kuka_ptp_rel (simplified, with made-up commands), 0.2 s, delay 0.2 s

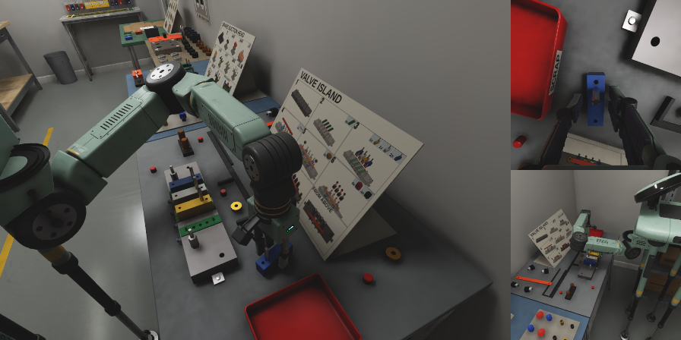R joints -35 107 84 116 72 87 81, 613 -186 36, 0 0 -100, -30 95 0, 42. Torso joints 619. Base. Camera 481 -460 517, 27 72 -64, 91 -40 -6

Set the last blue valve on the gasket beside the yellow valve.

PTP_REL {A1 -0.01, A2 -0.02, A3 0.06, A4 0.01, A5 0.04, A6 -0.04, A7 0.02}
